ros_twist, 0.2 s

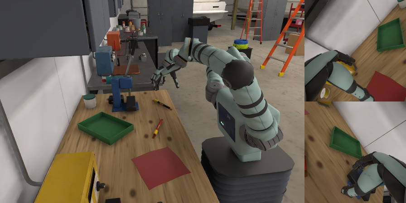R 381 -449 238, 2 -3 -100, 98 20 1, 50, tips 13 9 105, 18 71 106, 3 72 105. L 404 -34 373, 0 0 -100, -100 0 0, 81, tips 13 10 103, 18 -89 104, 3 -90 105. Camera 566 845 727, -10 -90 -43, -99 12 -3

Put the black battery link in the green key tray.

right_twist: {linear: {x: -0.045, y: -0.142, z: -0.170}, angular: {x: -0.05, y: -0.06, z: 0.34}}
right_gripper: {position: 0.045}
right_thumb: {thumb_x: 0.000, thumb_y: 0.019, thumb_z: 0.000}
right_index: {index_x: 0.000, index_y: -0.017, index_z: 0.000}
right_middle: {middle_x: 0.000, middle_y: 0.000, middle_z: 0.000}
left_twist: {linear: {x: 0.000, y: 0.000, z: 0.000}, angular: {x: 0.00, y: 0.00, z: 0.00}}
left_gripper: {position: 0.081}
left_thumb: {thumb_x: 0.000, thumb_y: 0.000, thumb_z: 0.000}
left_index: {index_x: 0.000, index_y: 0.000, index_z: 0.000}
left_middle: {middle_x: 0.000, middle_y: 0.000, middle_z: 0.000}
